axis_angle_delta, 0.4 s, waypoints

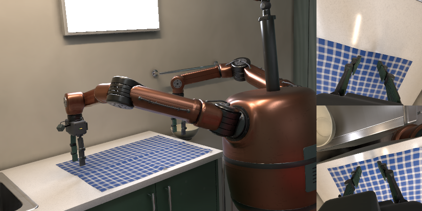R 654 -51 985, 5 0 -100, -100 0 -5, 60. L 654 559 983, 5 1 -100, 100 0 5, 60. Camera -757 1188 1494, 77 -61 -19, -62 -78 -7

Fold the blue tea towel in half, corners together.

right position: -1.7 -0.3 -1.7; rotation: 0.11 0.99 0.01 2.5
left position: -1.6 0.3 -1.7; rotation: -0.17 0.98 -0.09 2.5
